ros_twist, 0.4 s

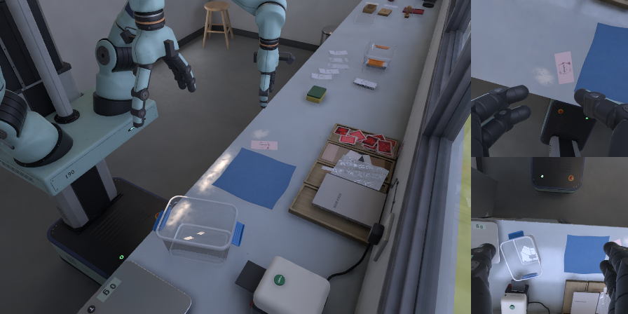R 530 -45 365, 0 0 -100, 0 100 0, 152, tips 0 -92 177, 15 90 178, -15 90 178. L 617 360 192, -1 2 -100, 33 -94 -2, 63, tips 0 48 175, 15 -37 166, -15 -37 166. Camera 1009 -528 773, -37 64 -67, 87 50 0

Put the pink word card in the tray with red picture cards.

right_twist: {linear: {x: 0.000, y: 0.000, z: 0.000}, angular: {x: 0.00, y: 0.00, z: 0.00}}
right_gripper: {position: 0.152}
right_thumb: {thumb_x: 0.000, thumb_y: 0.000, thumb_z: 0.000}
right_index: {index_x: 0.000, index_y: 0.000, index_z: 0.000}
right_middle: {middle_x: 0.000, middle_y: 0.000, middle_z: 0.000}
left_twist: {linear: {x: 0.010, y: -0.038, z: -0.101}, angular: {x: 0.00, y: 0.02, z: 0.21}}
left_gripper: {position: 0.040}
left_thumb: {thumb_x: 0.000, thumb_y: -0.024, thumb_z: -0.013}
left_index: {index_x: 0.000, index_y: 0.010, index_z: -0.005}
left_middle: {middle_x: 0.000, middle_y: 0.010, middle_z: -0.005}
